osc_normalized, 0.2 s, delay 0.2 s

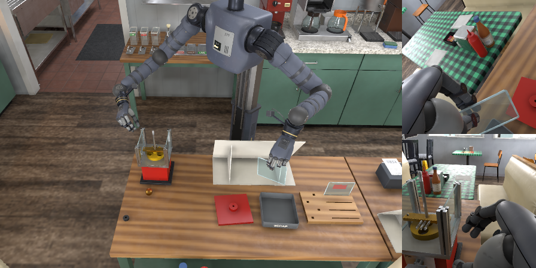R 561 -157 999, -18 65 -74, 79 54 28, 41, tips 15 19 124, 24 75 125, 6 75 125, -10 40 66, -21 39 60. L 335 521 1100, 3 -9 -100, -95 -30 0, 0, tips 15 -39 123, 23 -51 125, 6 -51 124, -10 -43 56, -22 -42 51. Base. Camera 1126 972 2000, -51 -56 -65, -75 66 1

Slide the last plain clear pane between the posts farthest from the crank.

[0.000, 0.000, 0.000, 0.000, 0.000, 0.000, 0.15, 0.000, 0.000, 0.000, 0.000, 0.000, 0.000, 0.000, 0.000, 0.000, 0.000, 0.000, 0.000, 0.000, 0.000, 0.000, 0.198, -0.182, 0.073, 0.017, 0.007, -0.098, 1.00, 0.000, 0.000, 0.000, 0.000, 0.000, 0.000, 0.000, 0.000, 0.000, 0.000, 0.000, 0.000, 0.000, 0.000, 0.000, 0.000, 0.000, 0.000]
